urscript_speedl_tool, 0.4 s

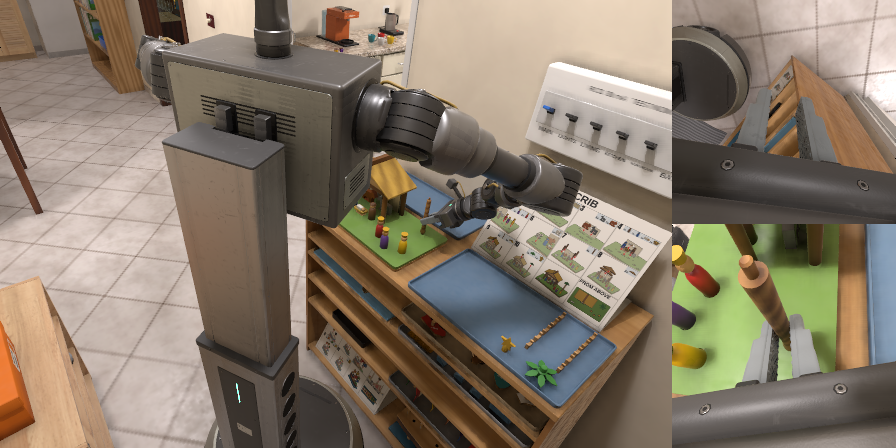R 320 782 1095, -61 64 47, 61 0 79, 13. L -284 728 1281, 0 100 0, 47 -1 88, 25. Base. Camera 862, 2 59 80, 100 -4 0

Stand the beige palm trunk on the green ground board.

speedl(in_tool([-0.011, 0.000, 0.007, 0.00, 0.00, 0.00]), a=5) # right
rq_move(254) # right
speedl(in_tool([0.000, 0.000, 0.000, 0.00, 0.00, 0.00]), a=5) # left
rq_move(198) # left
set_base([0.000, 0.000, 0.000])
